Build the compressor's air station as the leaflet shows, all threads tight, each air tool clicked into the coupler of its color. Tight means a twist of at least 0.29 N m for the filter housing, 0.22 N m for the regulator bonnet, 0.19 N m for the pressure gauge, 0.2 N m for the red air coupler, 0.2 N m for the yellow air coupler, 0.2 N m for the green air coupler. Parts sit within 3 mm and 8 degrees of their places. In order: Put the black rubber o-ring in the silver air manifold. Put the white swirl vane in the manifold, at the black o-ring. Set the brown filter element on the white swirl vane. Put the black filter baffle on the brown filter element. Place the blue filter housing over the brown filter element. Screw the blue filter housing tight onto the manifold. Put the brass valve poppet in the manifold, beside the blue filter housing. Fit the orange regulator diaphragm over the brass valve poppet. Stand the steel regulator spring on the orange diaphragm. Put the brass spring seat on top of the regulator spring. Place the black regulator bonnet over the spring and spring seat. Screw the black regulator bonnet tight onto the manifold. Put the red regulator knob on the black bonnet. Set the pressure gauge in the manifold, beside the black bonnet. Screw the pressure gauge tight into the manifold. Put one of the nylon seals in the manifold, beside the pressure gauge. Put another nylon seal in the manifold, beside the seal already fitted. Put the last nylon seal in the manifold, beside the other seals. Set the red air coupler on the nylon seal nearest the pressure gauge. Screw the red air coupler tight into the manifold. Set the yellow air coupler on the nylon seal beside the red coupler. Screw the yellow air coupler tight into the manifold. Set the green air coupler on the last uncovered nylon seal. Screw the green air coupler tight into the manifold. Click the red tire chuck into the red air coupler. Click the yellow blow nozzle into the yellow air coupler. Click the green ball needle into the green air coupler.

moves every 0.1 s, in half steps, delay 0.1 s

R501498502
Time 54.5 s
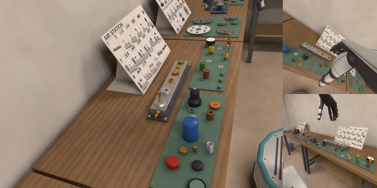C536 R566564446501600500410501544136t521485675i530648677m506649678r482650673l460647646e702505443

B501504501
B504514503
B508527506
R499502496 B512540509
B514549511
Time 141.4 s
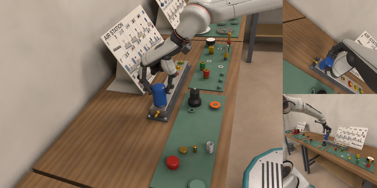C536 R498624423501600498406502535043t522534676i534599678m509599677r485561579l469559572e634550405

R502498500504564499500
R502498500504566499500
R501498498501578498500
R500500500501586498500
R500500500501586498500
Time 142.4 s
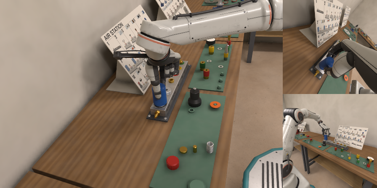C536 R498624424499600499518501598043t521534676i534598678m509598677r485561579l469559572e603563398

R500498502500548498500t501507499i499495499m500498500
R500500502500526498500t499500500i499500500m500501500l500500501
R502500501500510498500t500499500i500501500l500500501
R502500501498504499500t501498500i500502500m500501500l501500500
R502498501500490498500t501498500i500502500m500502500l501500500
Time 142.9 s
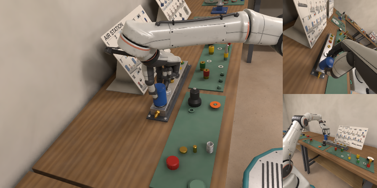C536 R498624424499600500546501589046t520532676i534600678m509600677r485561580l468559573e591573398

R504498501500466498500t501497500i500503500m500503500
R504496499500450500500t501496500i500504500m500504500
R504496501500444502500t500498500i500504500m500502500r500499502l500499502
R502496500499438502500t500499500m500501500r501497508l501496505
R502496500499428502500m500501500r500498505l501498504
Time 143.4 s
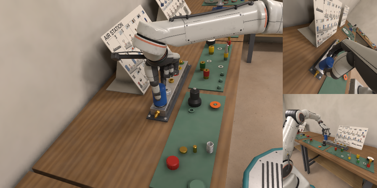C536 R498624424502600499510500599055t521528676i534605678m509604677r485560581l468559574e601565398

R504494499499422504500r500498509l501498507
R506496499499416504500r500499507
R504496501499410504500r500499507l501499505
R504496501499416504500r500500503
R504494501499426504500l501500502
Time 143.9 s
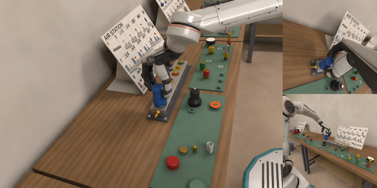C536 R498625423503600500437502578056t521528676i534605678m509605678r486557593l470555583e623553401

R504496501497432505500
R504496501497436505500
R503496503497442505500l500500501
R503496503499446502500
R503496503499446502500
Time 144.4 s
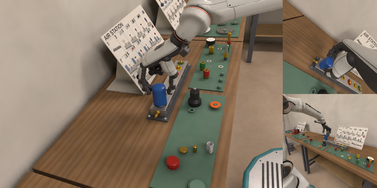C536 R498624423502600501404502528056t521528676i534605678m509605678r486558594l470555584e634550404

R502496501497446503500
R502498501496448501500
R500498502496448501500
R500496502497446503500
R500498502498440500500
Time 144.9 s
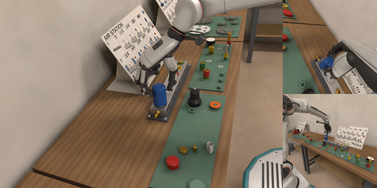C536 R499624423502600501402502478056t521528676i534605678m509605678r486558594l470555585e630551408

R500498502498434500500
R500498502498432499500
R502498501498428499500
R502500501498422499500
R500500502498420499500
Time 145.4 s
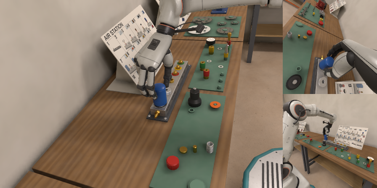C536 R499624423500600502436502423056t521528676i534605678m509605678r486558594l470555585e616557415

R500500500497428497500
R500500500497434497500
R500500500497438497500t500501500i500497499m500499500
R501500498499458496500t500505500i500494499m500496500
R501500498499480496500
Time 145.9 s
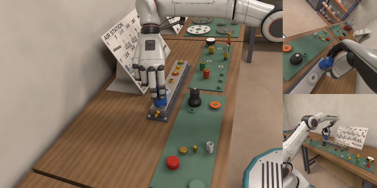C536 R499624423498600501493501400054t521529676i534604678m509604678r486558594l470555585e594573423

R504498499499492496500t500504500i500496500m500496500
R502500500499496496500t500503500i500501500m500496500
Rt500501500i499500500m501500500
Rt501511498i499495499m500496499r500500498l501501498
Rt501521495i499490498m500492497r500500496l501501496
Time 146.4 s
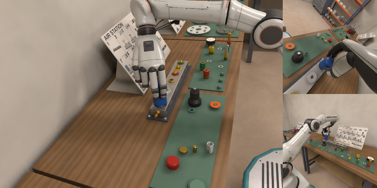C536 R499624423500600501500501400047t522533677i534601678m509600678r486558593l470555585e589578424

Rt502526493i499488497m499488496r500500496
Rt502524494i499489498m500490497r500500496l501501496
R504498499500520500500t502524494i499488498m500489497r500500496l501501497
R504498499500544500500t502523494r500501496l501501497
R504498501500556502500i498490498r500501496l500501497
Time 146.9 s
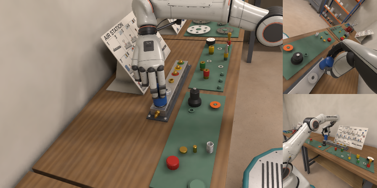C536 R499624423501600501489501401043t521535676i534598678m509599677r486558587l470557579e591576423

R502498501500562502500t503520495i498491498m500491497r500501496l500501497
R504498501501570504500t503519496m500491498r500501496l500501497
R504498501501578504500i499492498r500501496l500501497
R504498499503578503500t503519496l500501497
R504498499503576503500t503518496r499502498
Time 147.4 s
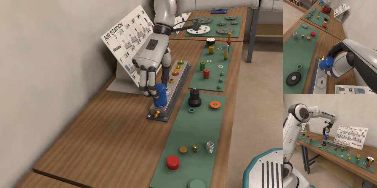C536 R499624423502600500432502427043t521535676i534599678m509599677r486559581l469559573e611560417

R504498499503572503500
R504498499503566503500m499492498r499502499
R504498499503560503500t503517497
R504498499502556501500i499492499
R504500499502554501500
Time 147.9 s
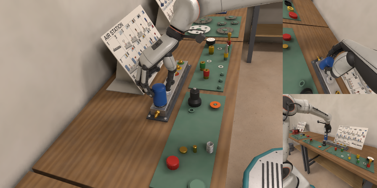C536 R499624423502600499402502481043t521535676i534599677m508599678r485561580l469559572e628552409

R502500500502554501500
R502500500502552501500t502515497i499493499m500493498
R502500500502554500500t502514497
R502500500504554499500t502513497m500494498
R502500500504558499500t501512497i499494498
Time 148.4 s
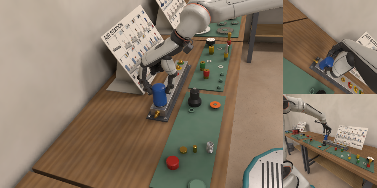C536 R498624423501600498405502531043t522535677i534599678m508599678r485561580l469559572e634550405

R502500500502562500500m500495498
R502500500502566500500m500494498
R500500500501574498500t501515497i498492499m500493498
R500500500501584498500t501518496i498491499m500492498
R500500500503590497500t501519496m500491498
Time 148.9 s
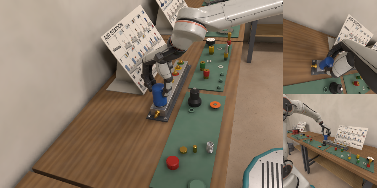C536 R498624423500600498442502582043t522534676i534599678m509599677r485561580l469559572e628552402

R500500500503586497500i499491498m500492498
R500500502501582498500t501517496i499492498m500493498
R502500501499574496500t502516496
R500500502499566496500t502515497i499493499m500494498
R500500502499560496500
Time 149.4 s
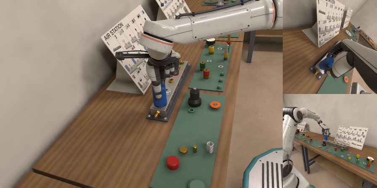C536 R498624424499600499515501599043t522534676i534599678m509599678r485561580l469559572e605562398

R502500501500552498500t501511498i499495499m500496499
R502500501500534498500t500503500i500499500m500499500
R502500501500516498500t500499500i500501500m500501500
R502500501500506498500t501499500i500501500m500501500
R502500501500498498500t501498500i500502500m500502500
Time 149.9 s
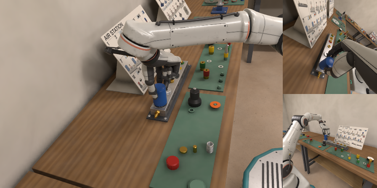C536 R498624424499600500546501589046t521533677i534600678m509600678r485561580l469559572e591573398

R503498503500476498500t501498500i500503500m500502500
R504498501500456500500t500496500i500504500m500504500
R504496499499446502500
R502496500499440502500r500499501l500499501
R502496500500432502500r500496504l501498505
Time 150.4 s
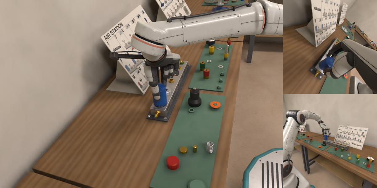C536 R498624424501600499515501599055t522528677i534604678m509604678r485561580l469559572e599566398

R504496499500424502500r500497509l500498504
R504496499499418504500r500500507l501498508
R504496501497414505500r500500504l501499505
R504494501499412504500r500500503l500500504
R504494501499422504500r500500503l500500502
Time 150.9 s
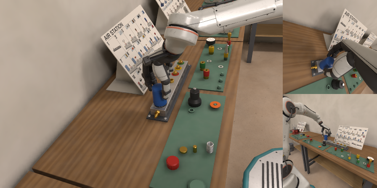C536 R498625423503600499443502582055t522528677i534605678m509605678r486558588l469556581e622554401

R504496501497430505500r500500503l500500502
R504496501497434505500r500500503l501500502
R502494501499440504500l501500502
R503494503499446504500r500499502l501499501
R503498503497446503500l501499501
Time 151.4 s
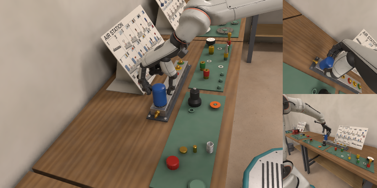C536 R498624423502600501405502532055t522528677i534605678m509605678r486558593l470556584e633550404

R503498503497446503500
R500496502497446503500
R502496501498448500500
R500498502498448500500
R500498502496444501500
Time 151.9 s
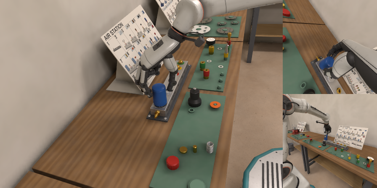C536 R499624423502600502402502482055t522528677i534605678m509605678r486557594l470555585e631551407

R500498502496436501500
R502498501498434500500
R502498501498432499500
R500498502498422499500
R499500502498418499500
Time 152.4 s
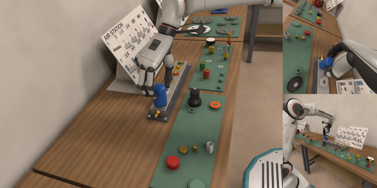C536 R499624423500600502431502428055t522528677i534605678m509605678r486557594l470555585e618556414

R500500500497424497500
R502498500497432497500
R502498500497436497500
R500500500499450496500t500505500i500494500m500495500
R500502498499472496500
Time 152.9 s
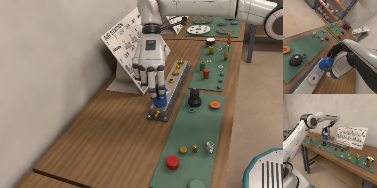C536 R499624423498600501490501401055t522528677i534604678m509605678r486557594l470555585e596571422

R501500498499490496500t499505500i500494500m500495500
R504498499501494496500t499504500i499500500m500496500
R504500501501506498500t500503499i499497499m500498499
R502500501500534500500t501512497i499492498m500494498r500500497l500501497
R504498501498552500500t502520495i499488497m500491496r500500496l501500496
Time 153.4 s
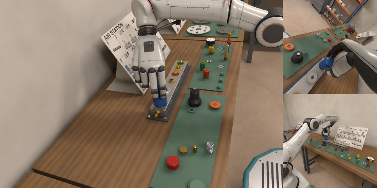C536 R499624423500600502494502400045t521533676i534600678m509600678r486557594l470555585e591577423

R504498501498560500500t503521495m500490497r500500496l501501496
R504496501500568502500i498488498m500490497r500500496l501501496
R504496501501576504500r500500496
R504496501501580504500i498489498r500501496l500501497
R504496501501576504500t503519496r500501496l500501497
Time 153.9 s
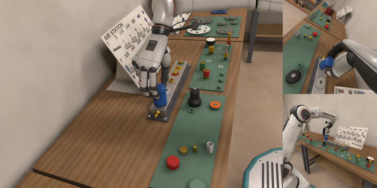C536 R499624423502600500436502423043t521535676i534599678m509599677r486557587l470557578e609561418

R504498499503572503500t503518497i499490498m500491498r500501496l500501497
R504498499503570503500t503517497r500501496l500501497
R504496499503564503500t503516497i499491498m500492498r500501497l500501497
R504498499503556503500t503514497m499493498r499501497
R504498499502554501500t503513497i499492498r499502498
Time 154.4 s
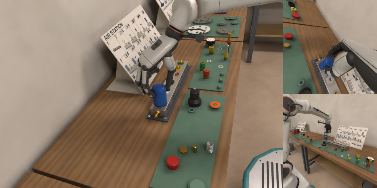C536 R498624423502600499403502476043t521534676i534599678m509599678r486559581l469559573e627552409

R504498499502556501500t502512497i499493498m500494498l500501499
R504498499502554501500r500502499
R504498499502552501500i498492498
R504498499502552500500t502514497i498491498m500492498
R503498497502554500500t502516497i498490498
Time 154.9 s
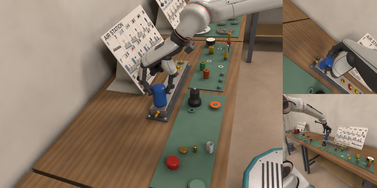C536 R498624423501600499404501527043t522534676i534599678m509599678r486561579l469560572e634550405

R501498498502560500500t502517497i499489498
R502498500502564500500
R502498500502568500500t502516497i499490498
R502498500501578498500
R500498500501586498500t502513497i498491498m499493498
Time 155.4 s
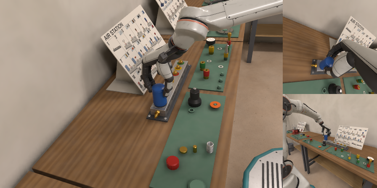C536 R498624423500600498436501576043t522535676i535599678m509599678r486561579l469560572e629551402

R500498500503588497500t501512497i498492498
R502498500503582497500m500494498
R502498500501578498500m500495498
R500498502500572498500t501514497
R500498502499562496500t502515497m500494498
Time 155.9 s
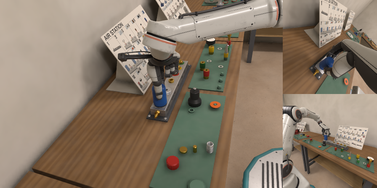C536 R498624424499600499509501600043t522534676i534598678m509598678r486561579l469560572e607561398

R502498501499558496500
R502498500500544498500t501507499i500496499m500497499
R502498500500522498500t499500500i499500500m499500500
R502498501500508498500t500499500i500501500m500501500
R502498501500504500500t500498500i500501500m500501500
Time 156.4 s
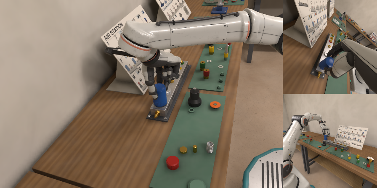C536 R498624424499600499545501589046t521533676i534600678m508599678r486561579l469560572e591573398

R502498501500504500500t501498500i500502500m500502500
Rt501497500i500503500m500503500
Ri500503500m500503500
Rt500498500i500503500m500503500r500499502l500499502
Rr500497509l501497507
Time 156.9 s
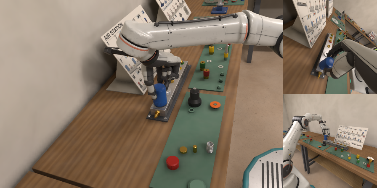C536 R498624424500600499547501588053t522529676i534603678m508603678r486561579l469560572e590574398

R502498501500486500500r500498506l502495507
R504498501500462500500m501501500r500499504l501498507
R504496499500448500500r500498505
R504496499500444502500l500501504
R502496500499436502500r500499504
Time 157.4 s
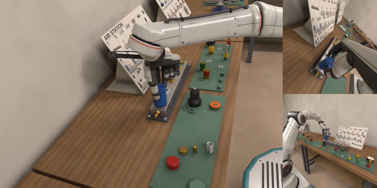C536 R498625424501600499521500598055t522529676i534605678m509605678r486557589l469556582e597567398

R504496499499426502500r500500503l501500502
R504496501499420504500r500501502l501499501
R504496501499418504500r500501502
R504494501499412504500
R504494501499416504500
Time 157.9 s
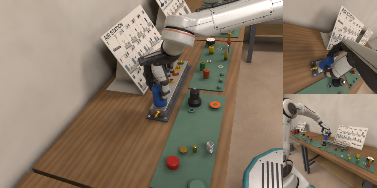C536 R498625423503600499450502587055t522529676i534605678m509605678r486557594l470555584e619555400

R504494501499426504500
R502496501497430505500
R502494501497436505500
R503494503499442504500
R503496503499446502500
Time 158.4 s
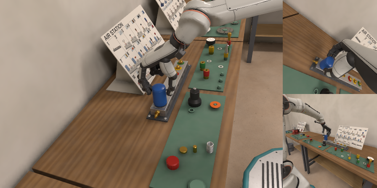C536 R498625423503600500407502537055t522529676i534605678m509605678r486557594l470555584e633551404

R503498503497448503500
R501496504497448503500
R501496504499446502500
R500498502498446500500
R500496502496446501500
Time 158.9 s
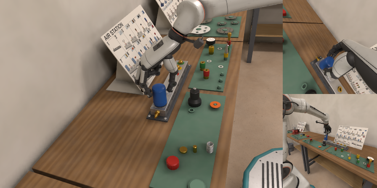C536 R499625423502600502401502487055t522529676i534605678m509605678r486557594l470555584e631551407

R500498502496440501500
R500498502498436500500
R500498502498434500500
R502498501498428499500
R502498501497420497500
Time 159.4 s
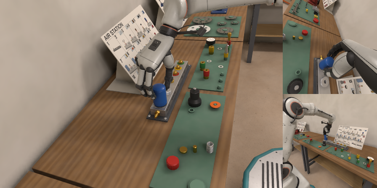C536 R499624423500600502426501433055t522529676i534605678m509605678r486557594l470555584e619555413

R500500502497418497500
R500500502497426497500
R500500500497434497500
R500500498497440497500t499502500i500497500m500497500
R500500498499460496500t499504500i500495500m500495500
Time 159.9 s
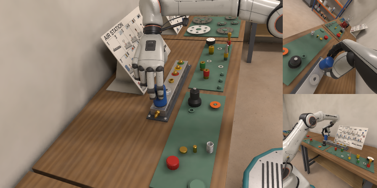C536 R499624423499600501486501401055t522529676i534605678m509605678r486557594l470555584e598570422

R502500500499484496500t500504500i500495500m500495500
R504498499499494496500t500504500i500495500m500495500
R504500501500500498500t500504500m500496500
R502500501502522500500t501508499i499496499m500496499r500500498l500500499
R504500501500546500500t502518496i499492498m499492497r500500496l500500497
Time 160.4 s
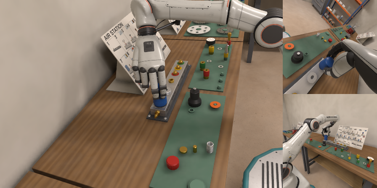C536 R499624423500600501497501400045t521532677i534599678m509599678r486557594l470555584e590578424

R504498501500558500500t503522494i498489497m499490496r500500496l501501496
R504498501500564502500t503519496i499491498m499492497r500500496l501501496
R504498499500574502500i499490498m500490497r500500496l501501496
R504498499501580504500r500500496
R504498499501578504500t503518496m500491498r500501496l500501497
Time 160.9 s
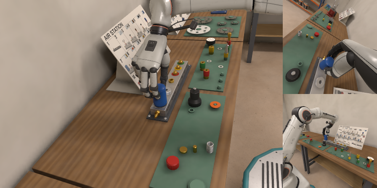C536 R499625423503600501441502419043t520534676i534598678m509598677r486557587l470557578e607562419

R504498499501574504500t503517496i499491498m500492498r499501496l500501497
R504498499503570503500t503516497r499501496l500501497
R504498499503566503500i499492498r499501496l500501497
R504498499503558503500t503515497m500493498
R504498499502556501500r500502498l500501498
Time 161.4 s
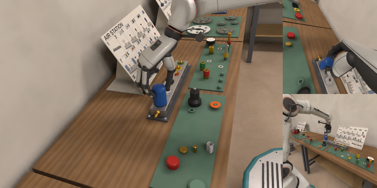C536 R498625423502600499404502473043t521534676i534598678m509598678r486558581l469558574e626553410

R504498499502554501500i498492499
R504498499502554501500r500502499
R503498497502554501500t502514497
R503498497502552501500
R503498497502552500500
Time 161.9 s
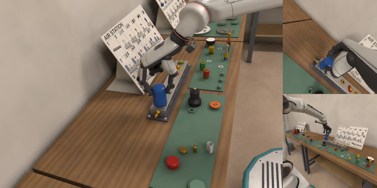C536 R498625423501600499403501523043t521534676i534599678m509599678r486560580l469559572e634550405

R501498498502556500500t502513497i499492498m500493498
R501498498502564500500t502512498
R501498498502566500500m500494498
R501498498501574498500
R501498498501584498500
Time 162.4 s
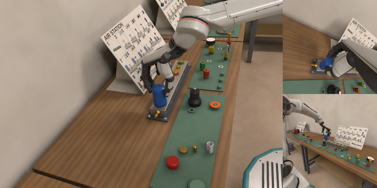C536 R498624423500600498431501573043t521534676i534598678m509599678r486560580l469559572e630551402

R501498498503588497500
R501498498501584498500
R500498500501582498500
R500498500501576496500
R500498500499566496500
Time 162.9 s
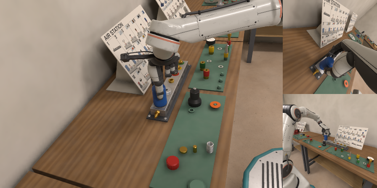C536 R498624424499600499504501600043t521534676i534598678m509598678r486560580l469559572e609559398

R502498500500558498500
R502500500500550498500t502508498i499495499m500496499
R500500500500530498500t500502500i500499500m500499500
R500500500500514498500t500499500i500501500m500501500
R502500500500506498500t500498500i500501500m500501500
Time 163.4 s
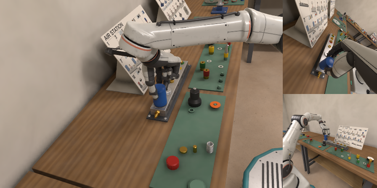C536 R498624424499600500545501589045t520533676i534599678m509600678r486560580l469559572e592572398

R504500501500498498500t501498500i500502500m500502500
R504498501500474498500t500497500i500502500m500502500
R502496501500454500500t501496500i500505500m500504500r500499502l500499502
R502496501499444502500i500504500r500496505l501496504
R504498499499438502500r500498508l501497507
